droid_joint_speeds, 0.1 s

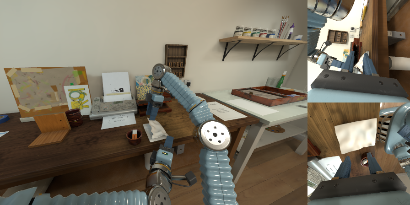R joints 9 36 64 47 -39 115 -58, 516 -146 114, -1 26 -97, -100 -6 0, 50. L joints -46 15 25 131 49 -54 38, 361 -186 61, 81 -58 -5, 0 9 -100, 28. Torso joints 250. Camera 61 -28 389, 88 -26 -40, -29 -96 0

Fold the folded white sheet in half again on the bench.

[-0.58, 0.05, -0.58, -0.04, -0.09, 0.05, -0.05, 0.47, 0.00, 0.01, 0.00, 0.02, -0.02, -0.02, 0.03, 0.70, 0.008]
